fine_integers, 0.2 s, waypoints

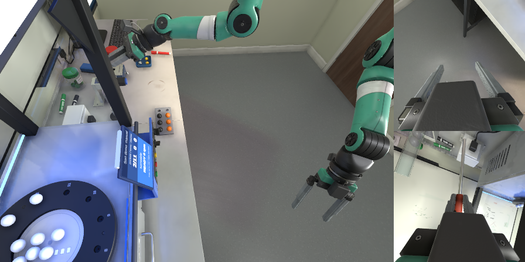R 167 -581 340, 52 -72 -46, 73 65 -21, 17. L 329 200 199, 48 0 -88, 0 -100 0, 80. Base. Camera 566 -114 760, -53 -15 -83, -37 93 7
16693,-58132,34000,7413,19997,-7247,1733,32915,19960,19940,30419,-17,7781,8000,0,0,0

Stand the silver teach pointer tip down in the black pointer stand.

16075,-62503,33470,9146,18797,-6769,0,32921,19955,19938,30434,-9,7787,8000,-5,-14,1
